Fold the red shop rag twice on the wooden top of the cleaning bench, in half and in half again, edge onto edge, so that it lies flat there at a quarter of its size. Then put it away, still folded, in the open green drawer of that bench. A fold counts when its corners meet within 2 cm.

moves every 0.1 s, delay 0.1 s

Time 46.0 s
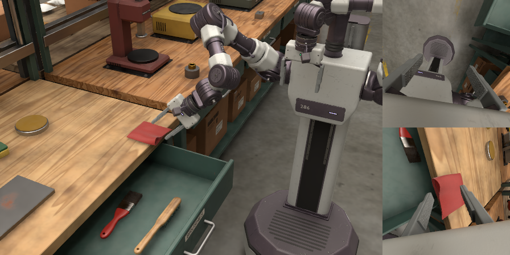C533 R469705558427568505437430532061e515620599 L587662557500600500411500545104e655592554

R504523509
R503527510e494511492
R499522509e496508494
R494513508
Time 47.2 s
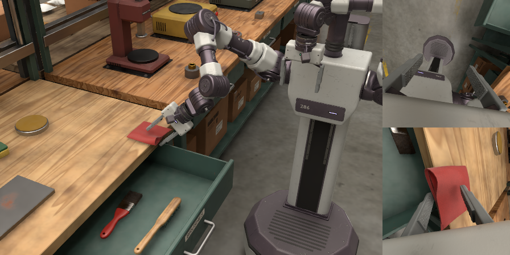C533 R464716564427568505437429532060e510626601 L587662557500600500411500545104e655592554

hold
hold
hold
R501498500500500500487
hold
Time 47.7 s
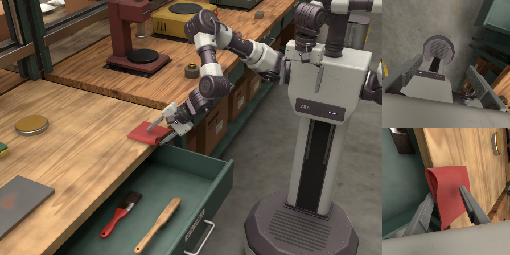C533 R464716564427568505437429532056e510626601 L587662557500600500411500545104e655592554

hold
R502499500
R502498500500500500480
R504498499
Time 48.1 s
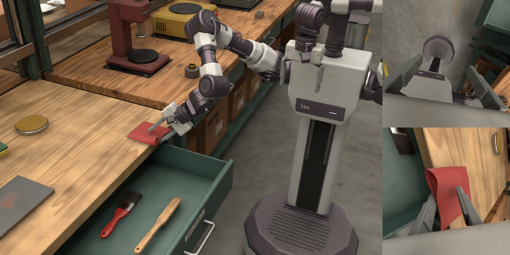C533 R464716564427568505437429532044e510626601 L587662557500600500411500545104e655592554

R505496497500500500460
R508495496
R507496496
R505497498
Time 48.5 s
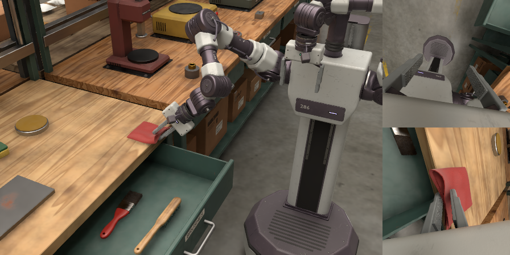C533 R465715563427568505437429532010e511625600 L587662557500600500411500545104e655592554

hold
hold
hold
hold
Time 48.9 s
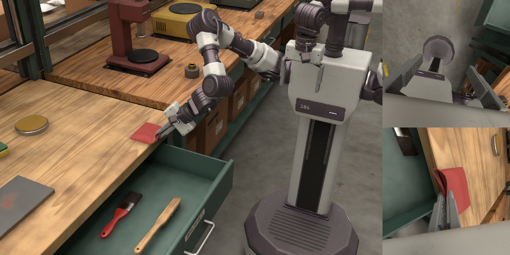C533 R466715562427568505437429532005e511625599 L587662557500600500411500545104e655592554

R508494495499499499500
R515489490499498499500
R521488484499497498500
R524491480499496497500e505498492
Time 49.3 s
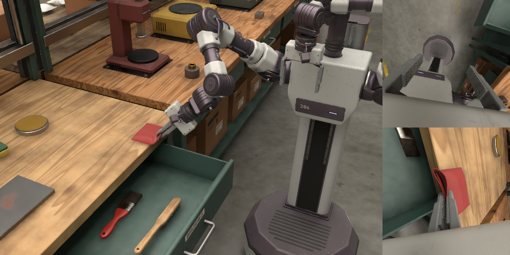C533 R469713560427569503436430532005e514622598 L587662557500600500411500545104e655592554

R527498473498494495500e499506491
R529504468497493494500e496512489
R526510465497492494500e496515486
R521513466498491495500e495517486
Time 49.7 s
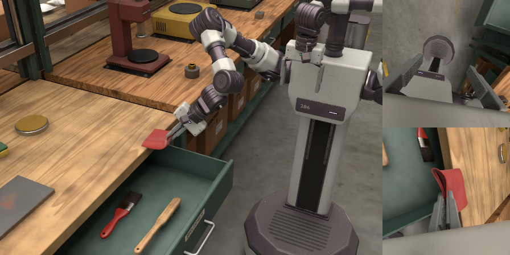C533 R479713549432573496429435528005e513625595 L587662557500600500411500545104e655592554

R509519472499492497500
R499525479499493498500
R491529485499495499500
R489529490500496500500
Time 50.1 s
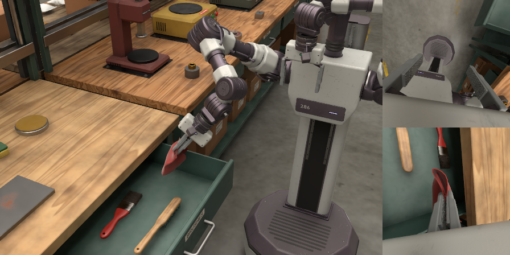C533 R481721539436576489424439522005e511632590 L587662557500600500411500545104e655591554

R486525498500498501500
R482519505500499502500
R474513512500499503500
R470509516e484515518
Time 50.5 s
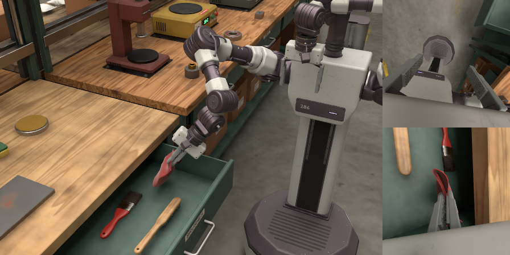C533 R475730538435575488424438520005e507638590 L587662557500600500411500545104e655591554

R477505513500500502500
hold
hold
hold
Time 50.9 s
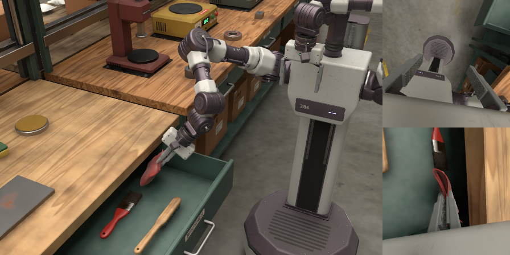C533 R467732542433574488426436520005e504640594 L587662557500600500411500545104e655592554

hold
hold
hold
hold
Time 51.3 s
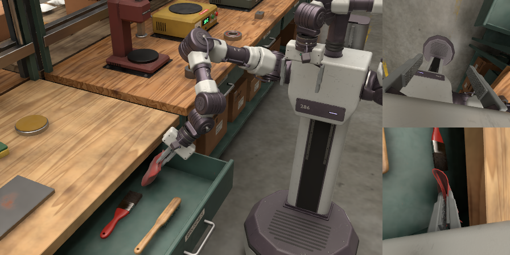C533 R467732542433573488426436520005e504640594 L587662557500600500411500545104e655592554

hold
hold
hold
hold
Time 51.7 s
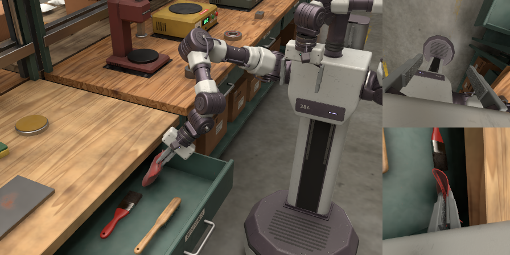C533 R467732542433574488426436520005e504640594 L587662557500600500411500545104e655592554

hold
hold
hold
hold
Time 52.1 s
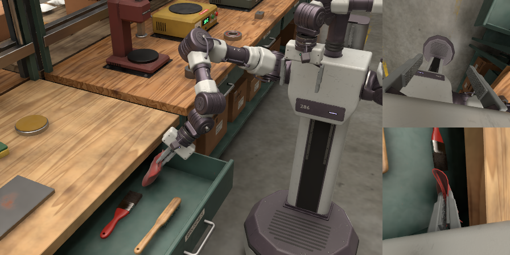C533 R467732542433574488426436520005e504640594 L587662557500600500411500545104e655592554

hold
hold
hold
hold
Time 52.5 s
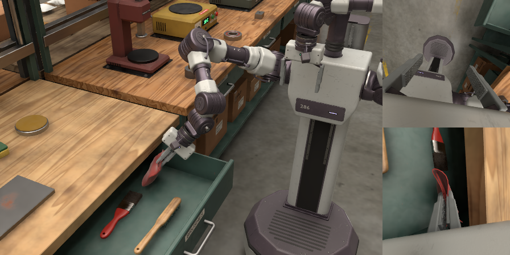C533 R467732542433574488426436520005e504640594 L587662557500600500411500545104e655592554

R503505500
R505512500
R507518499
R509520498
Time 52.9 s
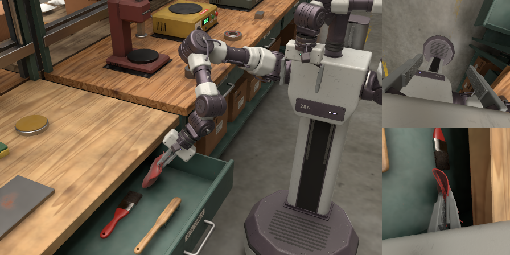C533 R468736542433574488426436520005e504643592 L587662557500600500411500545104e655592554

R512522497
R515524496
R515522495
R512518496
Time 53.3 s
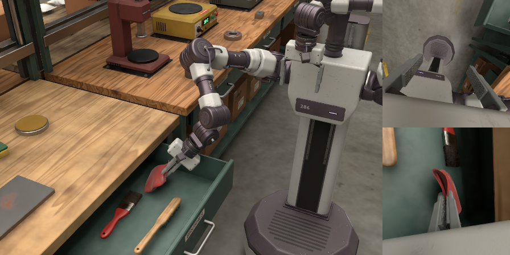C533 R473745540433573488426436520005e506648585 L587662557500600500411500545104e655592554

R508513497500499499500
R506509499
hold
hold
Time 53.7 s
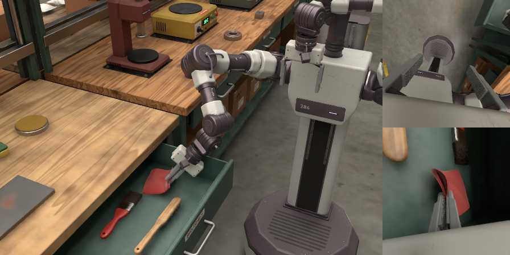C533 R475749539434574487425437520005e506650583 L587662557500600500411500545104e655592554

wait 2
R501499501
hold
R503499500500500500510
R505499500500500499500
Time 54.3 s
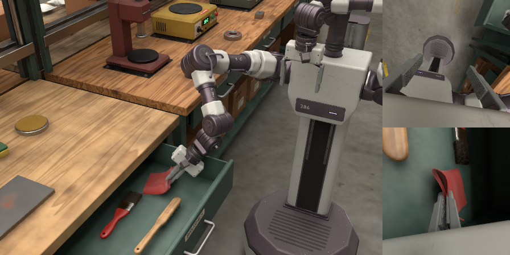C533 R475750539434574487425437520005e506650583 L587662557500600500411500545104e655592554

R508499499500500498521
R510498499499500497500
R514497498499500496516
R518496497499500495500
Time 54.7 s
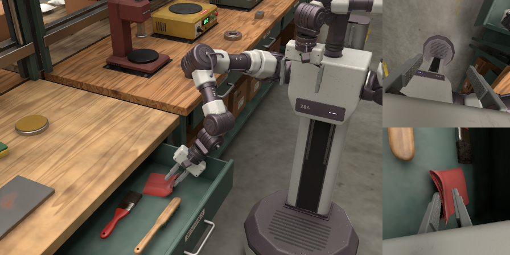C533 R478749539437576487423440520031e506649583 L587662557500600500411500545104e655592554

R521494496499500494510
R523491495498500494500
R521485496499500496508e502491502
R518476497500500499500e502493501
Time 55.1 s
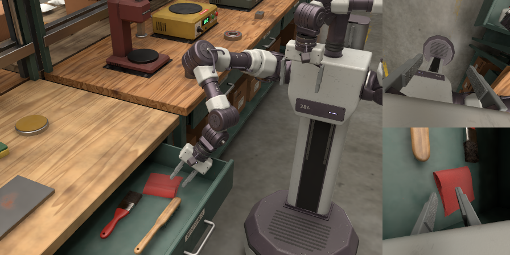C533 R486747537442580485419446521045e507646583 L587662557500600500411500545104e655591554

R513465497500500502507e503490502
R511456498501501503500e505485503
R507452499501501503506
R506452500500500501500
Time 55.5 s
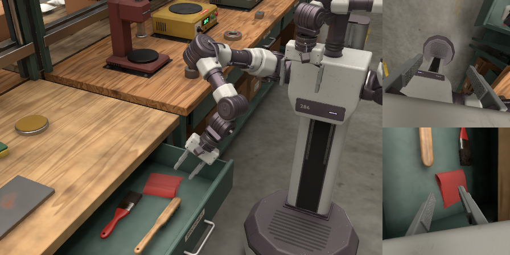C533 R490732536440579486420443521057e509640585 L587662557500600500411500545104e655591554

R504453500499500498506e508468517
R503454501499500496500e509466521
R502463501499500496500
R502479500
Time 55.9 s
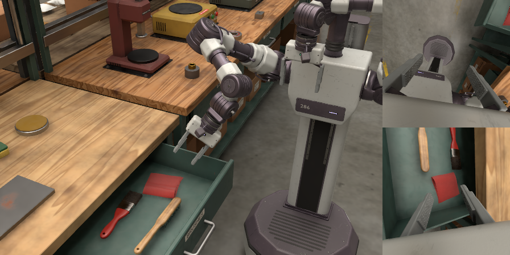C533 R491715536443581485418447522063e512628593 L587662557500600500411500545104e655591553

R501493500
hold
hold
hold
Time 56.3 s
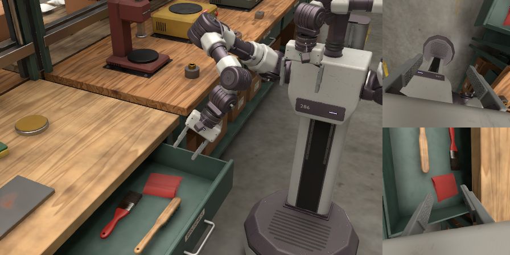C533 R491714536444581485418447522063e512627594 L587662557500600500411500545104e655591553

hold
hold
hold
hold
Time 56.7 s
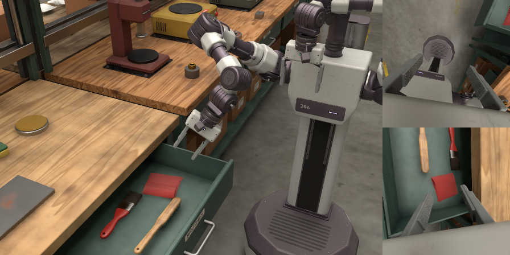C533 R491714536444581485418447522063e512627594 L587662557500600500411500545104e655591553

hold
hold
hold
hold
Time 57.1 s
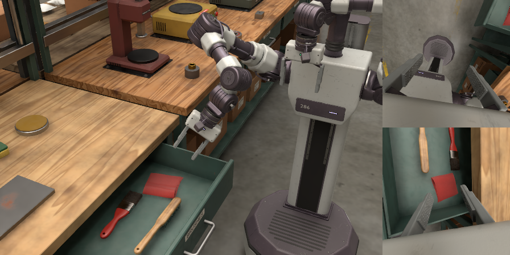C533 R491714536444581485418447522063e512627594 L587662557500600500411500545104e655591553

hold
hold
hold
hold
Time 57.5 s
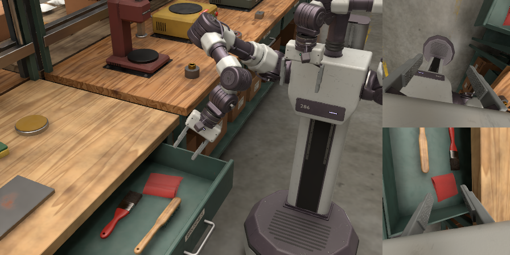C533 R491714536444581485418447522063e512627594 L587662557500600500411500545104e655591553

done
